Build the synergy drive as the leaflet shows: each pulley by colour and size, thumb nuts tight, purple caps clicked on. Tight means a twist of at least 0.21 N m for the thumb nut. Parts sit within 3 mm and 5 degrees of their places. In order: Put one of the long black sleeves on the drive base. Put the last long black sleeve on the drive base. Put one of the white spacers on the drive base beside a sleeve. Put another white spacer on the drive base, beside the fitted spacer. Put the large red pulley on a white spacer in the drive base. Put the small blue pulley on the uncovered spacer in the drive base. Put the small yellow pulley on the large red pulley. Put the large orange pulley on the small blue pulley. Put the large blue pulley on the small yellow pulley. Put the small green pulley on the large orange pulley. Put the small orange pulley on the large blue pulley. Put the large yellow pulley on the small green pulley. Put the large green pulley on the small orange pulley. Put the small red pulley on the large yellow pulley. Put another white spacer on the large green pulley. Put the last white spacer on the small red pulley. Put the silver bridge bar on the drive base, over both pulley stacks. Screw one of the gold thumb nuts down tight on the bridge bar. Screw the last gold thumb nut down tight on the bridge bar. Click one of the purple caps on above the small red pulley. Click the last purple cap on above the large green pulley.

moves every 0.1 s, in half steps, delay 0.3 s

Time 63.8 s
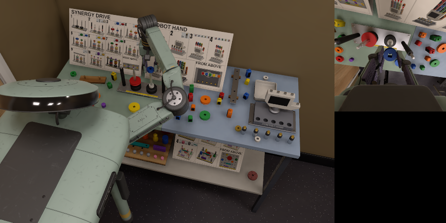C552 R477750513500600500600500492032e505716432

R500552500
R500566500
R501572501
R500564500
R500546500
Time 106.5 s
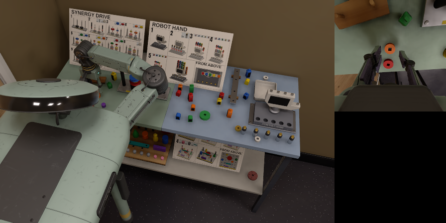C552 R406779505500600500595500468046e485717461

hold
hold
hold
R500500500500500500460
R500500500500500500460
R500500500500500500460
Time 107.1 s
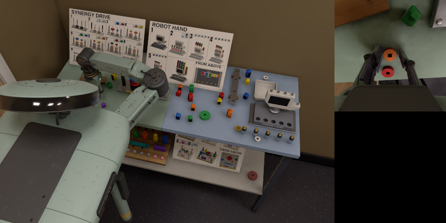C552 R406787505500600500595500468046e486722462

R500500500500500500462
hold
hold
hold
hold
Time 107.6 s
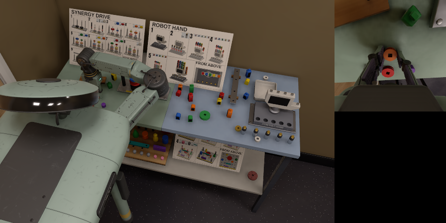C552 R406787505500600500595500468033e486722462

R500490500
R500470500
R506444503
R516420503500498500500
R533406508
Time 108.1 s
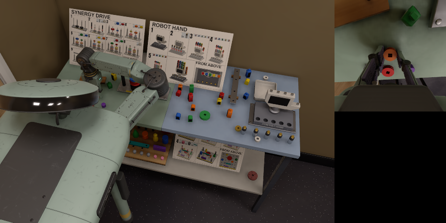C552 R406786505500600500595500468032e486722462

R550402513500496500500
R563412516499494499500
R572416519499494499500
R578422521500494500500
R582426523500494500500
